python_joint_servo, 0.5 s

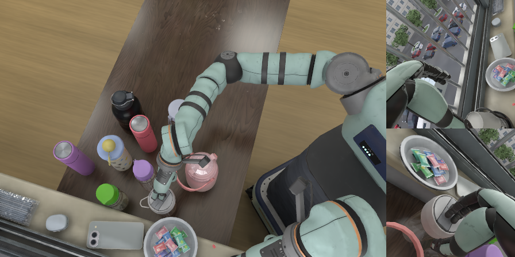R joints 65 55 -38 88 95 -88 36, 604 -226 979, -7 -3 -100, 88 47 -7, 37, tips 13 14 104, 18 64 105, 3 64 105. L joints 128 44 -76 84 123 -109 104, 521 12 1242, 0 0 -100, -100 0 0, 81, tips 13 10 103, 18 -89 104, 3 -89 105. Torso joints 231. Camera 608 -45 1852, -16 -32 -93, -88 47 -1
right.servo_j([1.132, 0.961, -0.655, 1.528, 1.661, -1.540, 0.629])
right.gripper.move(0.037)
right.move_thumb(0.013, 0.014, 0.104)
right.move_index(0.018, 0.064, 0.105)
right.move_middle(0.003, 0.064, 0.105)
left.servo_j([2.235, 0.760, -1.319, 1.468, 2.149, -1.904, 1.815])
left.gripper.move(0.081)
left.move_thumb(0.013, 0.010, 0.103)
left.move_index(0.018, -0.089, 0.104)
left.move_middle(0.003, -0.089, 0.105)
torso.move(0.231)

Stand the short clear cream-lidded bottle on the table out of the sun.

right.servo_j([1.167, 0.917, -0.646, 1.462, 1.628, -1.505, 0.590])
right.gripper.move(0.081)
right.move_thumb(0.013, -0.011, 0.104)
right.move_index(0.018, 0.089, 0.105)
right.move_middle(0.003, 0.090, 0.105)
